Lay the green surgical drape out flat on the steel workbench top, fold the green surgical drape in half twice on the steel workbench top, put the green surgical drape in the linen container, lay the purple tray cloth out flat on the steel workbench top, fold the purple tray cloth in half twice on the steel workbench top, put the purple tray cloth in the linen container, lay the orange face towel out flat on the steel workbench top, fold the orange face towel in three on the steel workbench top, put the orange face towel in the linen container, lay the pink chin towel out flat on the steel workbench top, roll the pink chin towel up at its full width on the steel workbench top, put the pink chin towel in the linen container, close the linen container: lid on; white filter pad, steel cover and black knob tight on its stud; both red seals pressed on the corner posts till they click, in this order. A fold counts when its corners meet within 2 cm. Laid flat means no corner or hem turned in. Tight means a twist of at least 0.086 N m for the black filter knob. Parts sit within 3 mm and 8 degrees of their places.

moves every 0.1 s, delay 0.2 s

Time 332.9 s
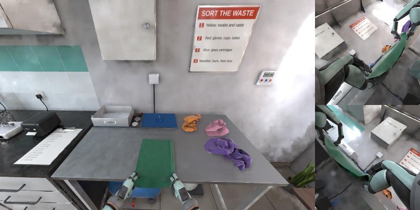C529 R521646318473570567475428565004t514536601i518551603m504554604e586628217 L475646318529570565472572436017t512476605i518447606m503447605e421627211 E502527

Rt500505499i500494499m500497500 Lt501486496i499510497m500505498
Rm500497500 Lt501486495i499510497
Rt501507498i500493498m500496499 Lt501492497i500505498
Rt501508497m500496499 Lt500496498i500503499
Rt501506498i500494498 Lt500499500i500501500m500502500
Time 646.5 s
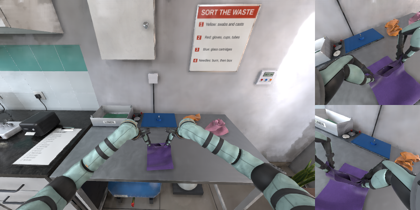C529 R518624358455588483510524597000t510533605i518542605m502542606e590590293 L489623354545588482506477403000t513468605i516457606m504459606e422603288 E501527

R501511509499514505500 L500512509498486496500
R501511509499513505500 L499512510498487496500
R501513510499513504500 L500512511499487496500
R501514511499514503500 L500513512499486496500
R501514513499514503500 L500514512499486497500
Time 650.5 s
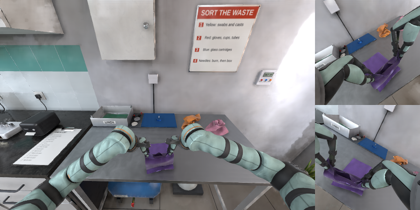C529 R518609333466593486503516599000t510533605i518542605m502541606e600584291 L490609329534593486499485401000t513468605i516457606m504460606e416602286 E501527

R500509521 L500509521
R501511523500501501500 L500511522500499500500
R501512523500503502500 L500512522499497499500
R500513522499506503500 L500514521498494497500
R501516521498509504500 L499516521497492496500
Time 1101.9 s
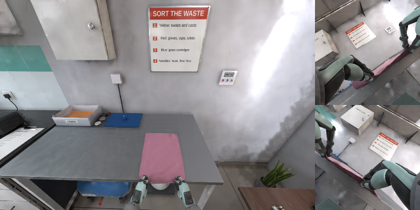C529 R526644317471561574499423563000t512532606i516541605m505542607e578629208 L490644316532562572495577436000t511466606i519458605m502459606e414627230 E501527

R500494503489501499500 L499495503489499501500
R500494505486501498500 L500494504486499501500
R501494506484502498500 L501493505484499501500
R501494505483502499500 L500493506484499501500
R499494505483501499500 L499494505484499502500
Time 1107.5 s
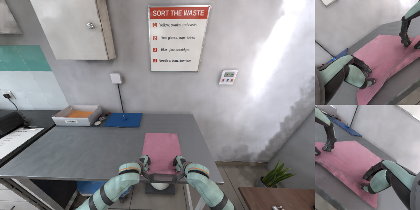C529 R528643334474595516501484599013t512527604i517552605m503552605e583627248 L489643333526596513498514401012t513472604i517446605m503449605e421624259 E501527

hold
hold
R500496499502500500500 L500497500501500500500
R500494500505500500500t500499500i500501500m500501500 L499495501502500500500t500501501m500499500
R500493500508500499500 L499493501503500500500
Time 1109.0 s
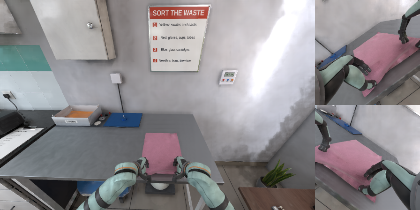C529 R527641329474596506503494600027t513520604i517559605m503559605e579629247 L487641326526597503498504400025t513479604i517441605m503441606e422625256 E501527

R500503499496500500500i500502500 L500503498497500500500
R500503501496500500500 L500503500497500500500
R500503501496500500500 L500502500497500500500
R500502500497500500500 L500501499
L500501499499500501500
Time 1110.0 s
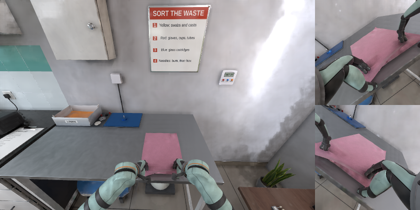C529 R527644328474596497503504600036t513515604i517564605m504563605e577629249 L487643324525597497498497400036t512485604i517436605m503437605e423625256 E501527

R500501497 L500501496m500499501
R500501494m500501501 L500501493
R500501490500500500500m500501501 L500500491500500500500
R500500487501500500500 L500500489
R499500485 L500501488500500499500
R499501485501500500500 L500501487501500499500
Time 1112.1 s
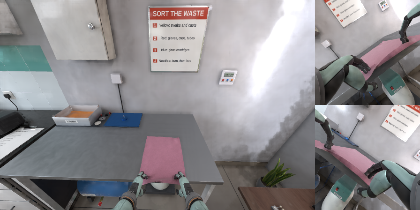C529 R527647315473585545501454589037t513515604i517564605m503565605e589628221 L486647314528586543496546411037t512485604i517436605m504435605e411625235 E501527

R500505500516499501500 L500505499516502498500
R500505500515499501500m500497500 L500505499515502499500
R500504500512499500500m500497499e477501480 L500504499511501499500
R499503499508499500500e481500486 L500503500508501499500
Re488500491 L501502501m500503499
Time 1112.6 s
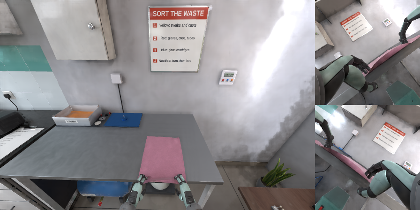C529 R528648316472569566499431572037t513515604i517564606m503565606e581628209 L486649314531570565495569428037t513485604i517436605m503435606e411626228 E501527

R500501500 L501501501501500500500m500504499
R500501500500499500500 Lm500504499
hold
hold
Rm500496499 Lm501504499
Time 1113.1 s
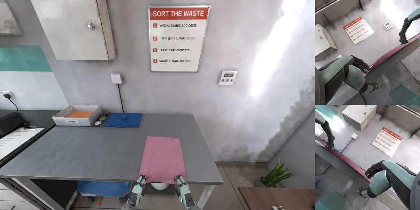C529 R527648316471567568499428570038t513515604i518564606m503565606e578628207 L486649314531567567495572431037t513485604i517436605m503435606e412626227 E501527

R500500499
R500500497 Lm501505499
R500501497 L501500499m500505499
R500500497
R500500498
Rm500495499
hold
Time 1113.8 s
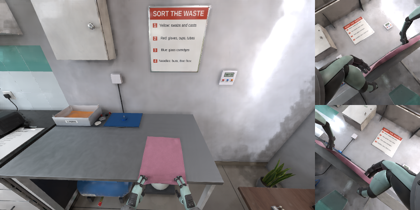C529 R527649314471567568499428570038t513515604i517564606m503565605e577628205 L486649314531567567495572431037t513485604i517436605m504435605e412626227 E501527

Lm500505499
hold
Ri500499500m500497500 Lm500506499
R500499501501500500500 L500500501500500500500
R499499502502500500500t500502500i500498500m500499500 L500499502502500500500m500502500
R499498504503500500500t500504500i500497500m500498500e494501500 L500498504503500500500t500495500i500503500
R500497505504500500500t500502500m500498500e497502503 L501497506504500499500t500498500i500502500m500502500
R500496506505500500500t500504500i500495500m500495500 L501496507505500499500t500495500i500505500m500504500
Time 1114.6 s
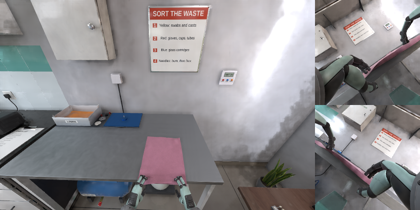C529 R527648315471565570499427568036t513515604i517563606m504564605e575628205 L486649314531566569495573432036t513485604i517436605m504437605e412626227 E501527

R500495506505500501500t500504500i500494500m500495500 L501496506505501500500t500496500i500505500m500504500
R500494505i500494500m500495500e500501505 L500495504t500496500i500505500m500504500
R500494503t500503500i500494500m500495500 L500494503t500496500i500505500m500504500
R500494501499500500500t500503500m500495500 L500493501499499500500t500496500i500505500m500504500
R500494500t500504500i500497500m500495500e492500496 L500494499t500496500i500505500m500504500
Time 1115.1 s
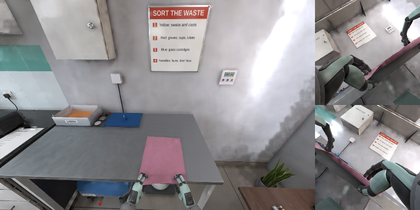C529 R527646318470560574499422563024t513520604i517555606m504558605e575629207 L486647317532561573495578437024t513479605i517443605m504442605e412626229 E501527

R500495500499500499500t500504500m500496500e500500499 L500495499499500500500t500496500m500504500
R501496500t500504500e504500502 L500496500t500498499m499500500
R501498500499500500500t500502500i500499500 L500498500499500500500t500492498i500506498m500502499
Rt500506498i500494498m500497499 Lt500499500i500502500m499500500
Rt501512496i500489496m500495498 Lt500494499i500505499m500503500
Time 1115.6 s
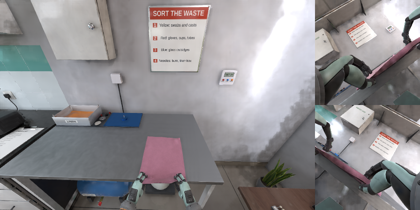C529 R527644318471562573499423564016t513524604i517552606m504552605e574629206 L486645318531562572496577436014t513474604i517448605m504447605e412626229 E501527

Rt501515495i500488496m500494498 Lt501490497i500506498m500504499
Rt501514496 Lt500501500i501500500m501500500
Rt500509497i499494498m500497499 Lt500505501i500495501m500500501
Rt500507498 Lt499507502i500494501m500499501
Rt500504499i499497499m500499500 Lt500504502i500496501
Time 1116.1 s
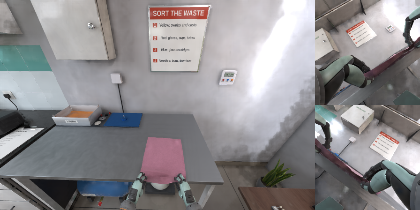C529 R527644318471562573499424565003t514531603i518545604m504548604e574629206 L486645317531562572496576435003t513467603i518453604m503450604e412626229 E501527

Rt500503500i500498500 Lt500501501
Rt500501500
Rt499500500i501499500 Li500501500
Rt499500500
Rt500502500i500498500m500499500 Lt500495500i500505500m500504500
R500498499t500508497i499494498m500498499e503499501 L500498499t500494500i500506500m500505500
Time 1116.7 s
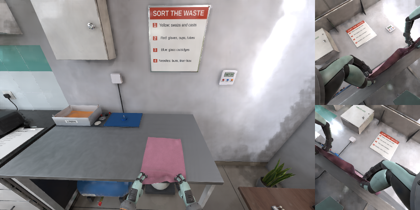C529 R527644318471562573499424565004t513530603i518545604m504547604e574629206 L486645317531562572496576435012t513473605i518448606m503448605e412626229 E501527

Rt501514495i499490496m500496498e506499502 L500499498t500494500i500506500m500505500
Rt501515495m500495498 Lt500494500i500506500m500505500
Lt500494500i500506499m500505500
Ri499490496 Lt500493499i500507498m500506499
Rt501515494i499489496m501495498 Lt500492499i500507498m500507499
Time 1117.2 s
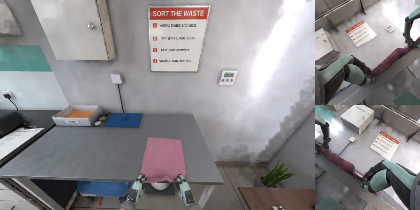C529 R527644318471562573499424565002t513531604i518545605m503546604e576629207 L486645317531562572496576435001t513468606i518454606m503454606e412626229 E501527

Lt500494498i499503499m500504499
Lt501486495i498508497m501505497
Rm500495498 Lt501477493i498514495m501509496
Lt503472490i498516493m501510495
Rt501516494i499488495
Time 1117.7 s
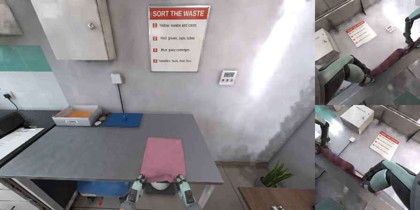C529 R527644318471562573499424565002t513531604i517545605m504546604e576629207 L486645317531562572496576436000t513469606i518457606m504455606e412626229 E501527

Rm500495498 Lt502472490m500511495
hold
R500499500
Rm500494498
hold
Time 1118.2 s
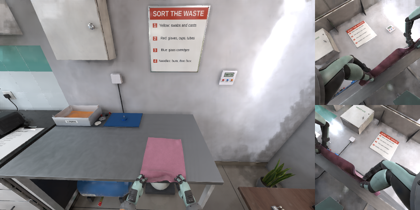C529 R527644318471562573499424565002t513531604i516544605m504545605e575629207 L486645317531562572496576436000t512468606i519456606m501455607e412626229 E501527

R501498501498501500500 L500499501497500500500
R501497502495501500500i500488495e505501504 L499498502494500501500
R501495503491501500500t502517493e518500515 L499496503490500501500
R500493504486502499500 L499495504487500501500
R501494504484502499500 L499494505485500502500
R501495504484502499500 L499494504484501502500
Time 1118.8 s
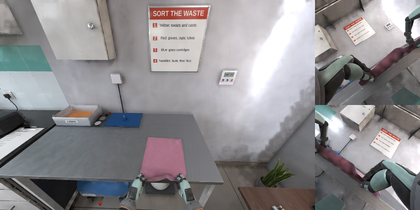C529 R528643318472567568500429570001t513530604i516544605m503544605e579629210 L486644317531568566495571429000t512468606i519456606m501455607e411626230 E501527

R500494504484502499500 L499494504484501502500
R499494504484502499500i501488495 L499494504485500502500e497497523
R500494505484501499500 L500494504485500501500
R501493506484501499500 L500494505484500501500
R500493506484502499500t501518493 L500494506484500502500
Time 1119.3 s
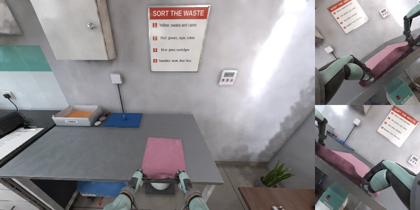C529 R528641320476585546502453588001t513530604i517544605m503544605e585629223 L485642319529585544493547412000t512468606i519456606m501456607e409624240 E501527

R500493506484502499500e484503524 L501494506484500502500
R501494506484501499500 L501494506484500501500
R501495507484501499500e485500528 L501495507484500501500
R501495507484501499500e489497531 L501496507484500502500
R501496507484501499500e492495532 L501496507485500502500
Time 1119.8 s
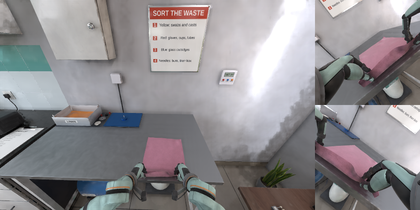C529 R528639323478596516503484599002t514529604i520543605m503544605e576631239 L485640322527595513492516402000t512468606i519456606m501456607e414623254 E501527

R501497506484501499500e494494531 L501497507485500501500
R501497506485500500500e496493530 L501498507484500501500
R501498506485500500500e498491529 L500498507484500502500
R501499506484500500500e499489529 L501498507485500502500
R500498506484500501500e501487528 L501498507485500502500
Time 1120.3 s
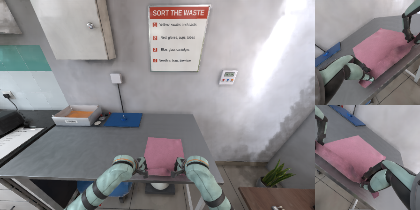C529 R528639326479597490504511599001t514529604i520542605m503544605e574628252 L486639325525596487492489401000t512468606i519456606m501456607e420622263 E501527

R500498506485500501500e503487527 L501498507485500501500
R501499504489500500500e505488522 L501498505488500501500
R501498502492500500500t501519493e505491515 L500498503492500501500
L500498501
R500498499
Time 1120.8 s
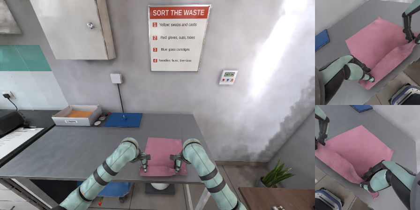C529 R528639328479591464504538593001t514529604i520542605m503544605e575622266 L486639328522589461492462408000t512468606i519455606m501456607e425617274 E501527

Rm500495498 L500498498500500500500
hold
L500499500
Ri497489496
Rt501520493
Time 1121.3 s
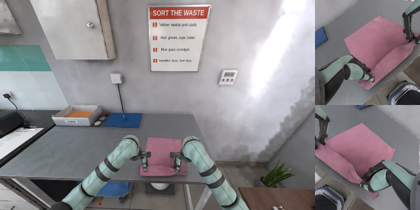C529 R528639328478589461504541591001t514529605i520542605m503543605e575621268 L486638328522588458492459409000t512468606i519455606m501456607e426616276 E501527

hold
Ri497488495
R500499499499500500500t501520492m501494497 L500499499499500500500
R501500500497500501500 L500500500497500500500
R501501502495499501500t502520492i502487494 L500501501495500501500
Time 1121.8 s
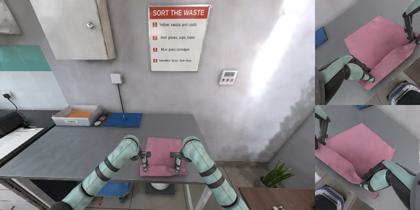C529 R528639328478589461504541591001t513530605i516543606m503543605e575621268 L486639328522588458492459409000t512468606i519455606m501456607e426616276 E501527

R501503504493499501500 L500502502493500501500
R501504504491500502500 L500502503491500501500
R500503504491500502500 L500502503491500501500
R500502503492500501500 L500501502492500501500
R501501501494500501500 L500501501494500500500
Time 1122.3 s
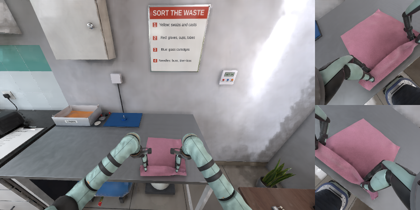C529 R529641330477584451502551586000t512530605i514543605m503543605e574619272 L486640329521583448493449415000t512468606i519455606m501456607e427614280 E501527

R501500500497500501500 L499500500497500500500
hold
R500498499500500500500
hold
hold
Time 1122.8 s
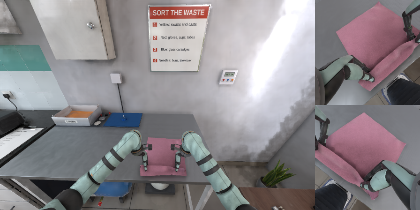C529 R529642330475578443501559581000t512530605i514543605m503543605e574617275 L486641330521578441493441420000t512468606i519455606m501456607e429611282 E501527

R500499499502500500500 L500498499503500500500
R501499500505500500500 L500498499506500500500
R501499500508501500500t502515494i503490496m500497498 L500499500510500499500t502481494i498512495m502507496
R501499500511502501500t501507498i503497499m500501500 L501499500514500499500t501488497i498508497m502505497
R500498500512502501500t500500499i502506500m500506500 L500499500516500499500t500501499i499499499m502498498
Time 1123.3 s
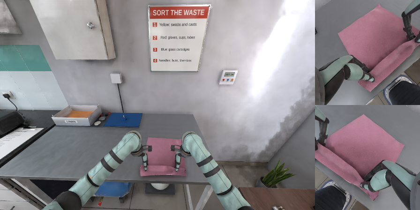C529 R529642331475581447501555583000t512530605i514543605m503543605e574617274 L486641330521581446493446416000t512467606i519455606m501456607e428612281 E501527

R500498501512502500500t499501500i501505500 L500499501516500498500t500495498i499502499m502503498
R501499502513501500500t499497500i501508499m501507500 L501498502515500498500t501500497i499498499m502498498
R501499502513501500500t499498500i501504499m500503500 L500498503514500499500t501498497i499501499m501500498
R501499501513502499500t500496500i500504500m500504500 L500499503514500499500t500504497i499495498m501493498
R500498501514502499500t500497500 L500499502514500499500t500502498i500497499m500496499
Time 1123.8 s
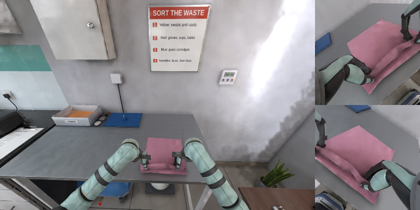C529 R529642333473591468504534594008t513529605i518550605m504550605e576621267 L486641333523593472492473404001t513468605i518454606m504455605e425618273 E501527

R500499501514502499500t500497500 L500499502514500498500t500508499i500491499m500491500
R501500501514503500500t500498500i500502500m500502500 L500500501514500498500t500506501i500494501m499495501
R501499500511502500500 L500500500511500499500t500505502
R500499499508501499500t500499500 L500499500507500499500i500498501
L500499500503500500500t500496500i500502500m500501500
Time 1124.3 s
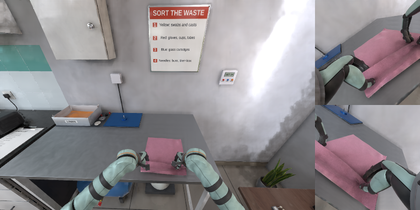C529 R529642335473596493508509599015t513526604i518553605m503553605e580624259 L486642335525597496492498400016t513475603i517446605m504446605e421621266 E501527

L500499499501500500500t501491498i500506498m500503499
Lt501493499i500505499
Lt500497500i500502500m500502500
Lt500502501i500499501
hold
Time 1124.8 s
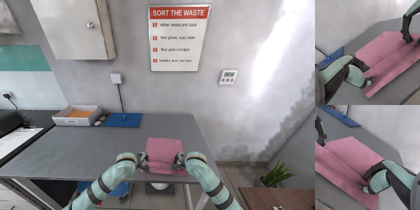C529 R529642336474597498509504600017t513525604i518554605m503554605e581625257 L486642335526597501492503400008t513470604i517449605m503449604e420621264 E501527

Lt500501500
Lt500501500m500501500
Rt500499500m500501500
R500498499501500500500 L500499500
R500499500i500501500 L500500500501500500500t500501500
R500500500502501500500t500497500i500503500m500502500 L500501501502500500500t500502500i500499500m500499500
R500499500503501500500t500499500i500501500m500501500 L501502502502500500500
R500498501504500500500t500494500i500506500m500506500 L501501504t500507501i500494501m500493501
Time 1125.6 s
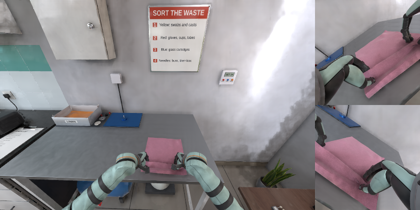C529 R529642336474597500510503600019t513524604i518555605m503555605e581625257 L486643336526597502492504400010t513472604i517449605m503449605e420621264 E501527

R500498502505500500500t500496500m500505500 L501499506t500509501i500491501m500490501
R500496501504500500500t500494500i500506500m500506500 L501495504502500500500t500507500i500494500m500493500
R500492499504500500500t500495500i500504500m500504500 L502490500505500499500t500508500i500493500m500493500
R500490497 L503487497507500499500
R499491494502500500500 L504487496507500499500
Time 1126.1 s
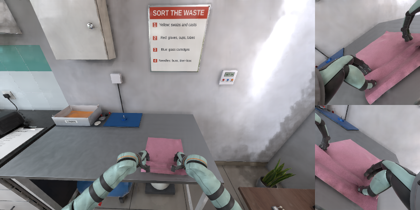C529 R529641337474596507510495599032t512517604i518562605m503562605e582625255 L487641338526596506492508401028t513481604i517441606m503440605e420621264 E501527

R498494491 L506491492504500500500
R497497487 L507496487500500500500
R497499485 L507499485497500500500
R497500485499500500500 L507500484496500501500
R498500489498500500500 L505500487496500501500
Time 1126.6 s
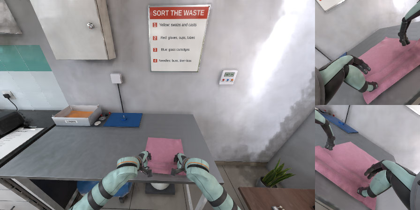C529 R528639332474596509510493599036t512515604i518563605m503563605e582627252 L490638334527596510492513401035t513485605i517437606m503437605e422623262 E501527

R499501495497500500500 L503501493495500500500
R499503499496500500500 L502503497494500500500
R500504499496500500500 L501504499494500501500
R500505499496500500500 L500505500494500501500
R500506499496500501500 L500506499495500500500
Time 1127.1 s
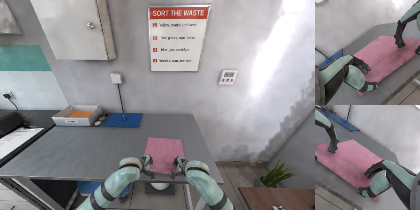C529 R528640329474597504510498600036t512515604i518563605m503563605e580627251 L492640330526597502492504400035t513485605i517437606m503437605e425624261 E501527

R500505499496500501500 L500505499496500500500
R500503499 L500504499496500501500
R500501499499500500500 L500502500
hold
hold
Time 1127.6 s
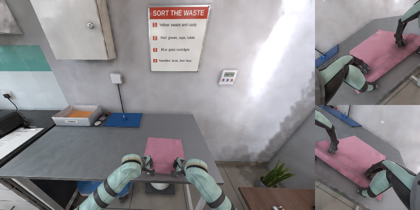C529 R528643329473596498510504599036t512515604i518563605m503563605e579628251 L492643330525597493492495400035t513485605i517437606m503437605e427624263 E501527

Lt500499500
Ri500501500m500502500 L500500498t500501500i500499499m500498500
R500499497t500498500i500503500m500503501 L500500497t500502500i500498499m500497500
R500499495t500497500m500504501 L499500495t500503500i500497500m500495501
R499499493m500504501 L499500493
R499499491t500497500i500503500m500505500 L500500491t500503500i500497501m500495501
R499499491 L500500490i500498500m500496500
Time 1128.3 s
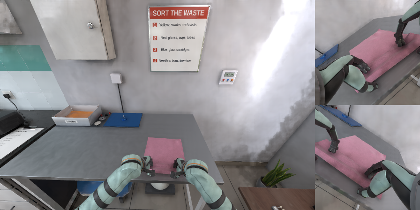C529 R528643328474596498510505599039t512514604i518565605m503566605e579628250 L492643329525597493492495400038t513486605i517436605m504435605e427624262 E501527

R500500490 L500500488500500499500t500502500
R500500487501500500500 L500500486501500499500
R499499485m500499500 L500500483501500500500m500501501
R499499484501499500500m500498500 L500501482501500500500e495503489
R499499485 L499501483m500502501e494502489
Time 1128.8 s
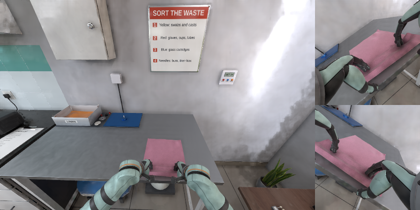C529 R528643323474596499510504599046t512511604i518568605m504571605e580629246 L492643324525597495492497400045t513489605i518433605m504429605e426626258 E501527

R499500487501500500500m500498500 L499501484500500500500m499503500e496502488
R499499489m500498500 L500501486501500500500m499504500e497502490
R500500491502500499500 L500501489501500500500
R500500494506500499500m500498500 L499501492505501500500
R500501496509499499500 L499502495509501499500m500502500
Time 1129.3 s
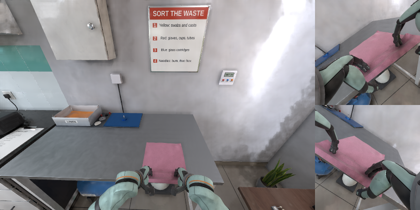C529 R527643316474596501509502600045t512511604i518568605m504569605e581630240 L492643316525597497492499400045t513489605i518432605m504430605e423627252 E501527

R500502497513499499500 L499503496512501498500m500502500
R500503497515499499500e519495486 L500504496515501498500
R500504496516499500500e518494485 L499505496516501498500
R500505497517499500500m499500500e515495484 L499506497516501498500
R500505497517499499500e511496484 L499506497516501498500
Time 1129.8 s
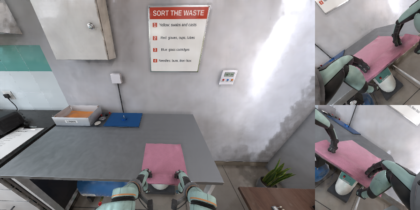C529 R527645315476594522508479597044t512511604i518568605m504567605e590628232 L491645314527594518490521403044t513489605i518432605m503433605e416627244 E501527

R501505498516499499500 L499506498516501497500m499501501
R501504499516499500500 L499506499516501497500
R500504499516499500500 L499506499516501498500
R501505499516499499500 L500506499516502498500e500501484
R500505500516499500500 L500505500516502498500e502501485
